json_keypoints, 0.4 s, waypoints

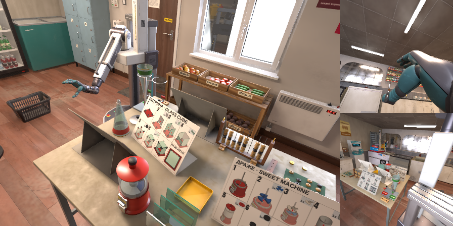R 631 347 171, 86 51 -8, 23 -23 95, 93, tips 15 -10 122, 21 104 119, 4 105 123, -12 105 120, -28 101 98. Base. Camera 878 1736 845, -55 -63 -55, -78 62 7
{"arm": {"points": [528.3, 286.3, 180.5, 618.5, 360.2, 117.4, 644.2, 333.7, 224.3], "thumb": [15.3, -9.9, 121.9], "index": [21.5, 103.7, 119.0], "middle": [3.8, 104.9, 122.9], "ring": [-12.3, 105.1, 119.8], "little": [-28.1, 101.4, 98.5]}, "base": [0.0, 0.0, 0.000]}

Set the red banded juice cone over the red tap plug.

{"arm": {"points": [466.0, 378.8, 174.9, 568.4, 433.2, 110.8, 566.1, 452.0, 221.6], "thumb": [15.4, -9.9, 121.9], "index": [21.4, 103.1, 119.2], "middle": [3.8, 105.1, 122.9], "little": [-27.8, 101.3, 98.6]}, "base": [0.3, -0.2, 0.000]}
